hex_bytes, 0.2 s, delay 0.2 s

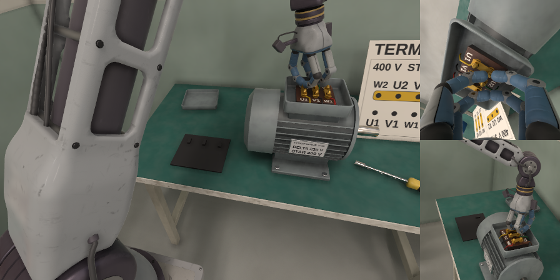R 243 305 524, 20 97 -14, -27 19 94, 5, tips 19 -10 131, 18 10 131, -18 6 130, -18 -6 130. Base. Camera 535, -5 68 73, 100 7 0

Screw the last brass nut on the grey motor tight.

8027DF7FA8677C89C2FFA800800800800800800800800800800800800800800800
